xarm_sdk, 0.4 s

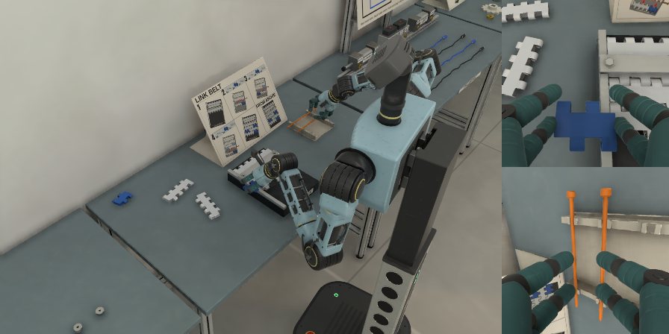R 479 -445 82, 57 -10 -82, -81 14 -57, 20, tips 19 -18 131, 19 18 131, -19 18 131, -19 -18 131. L 456 92 108, 63 -10 -77, -16 -99 0, 44, tips 19 30 131, 19 -30 131, -19 -36 132, -19 36 131. Base. Camera -248 1155 1327, 41 -62 -67, -83 -55 0
right.set_servo_cartesian([478.8, -445.0, 81.8, -145.0, 0.1, -99.9])
right.set_gripper_position(154)
right.move_thumb(18.6, -18.4, 131.3)
right.move_index(18.6, 18.1, 130.5)
right.move_middle(-18.6, 18.1, 131.5)
right.move_ring(-18.6, -18.2, 131.0)
left.set_servo_cartesian([455.5, 92.4, 107.6, -179.7, -39.9, -9.5])
left.set_gripper_position(333)
left.move_thumb(18.6, 30.0, 130.7)
left.move_index(18.6, -29.9, 131.1)
left.move_middle(-18.6, -36.0, 131.5)
left.move_ring(-18.6, 36.3, 131.5)
base.move(0.0, 0.0, 0.0)

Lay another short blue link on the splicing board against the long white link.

right.set_servo_cartesian([478.7, -445.1, 81.7, -144.9, 0.0, -99.9])
right.set_gripper_position(150)
right.move_thumb(18.6, -18.3, 131.3)
right.move_index(18.6, 18.2, 130.5)
right.move_middle(-18.6, 18.0, 131.5)
right.move_ring(-18.6, -17.4, 131.3)
left.set_servo_cartesian([389.2, 20.2, 102.1, -180.1, -39.8, -10.1])
left.set_gripper_position(336)
left.move_thumb(18.6, 30.2, 130.8)
left.move_index(18.6, -30.0, 130.7)
left.move_middle(-18.6, 6.5, 116.5)
left.move_ring(-18.6, -7.3, 116.0)
base.move(-0.2, -0.2, 0.0)
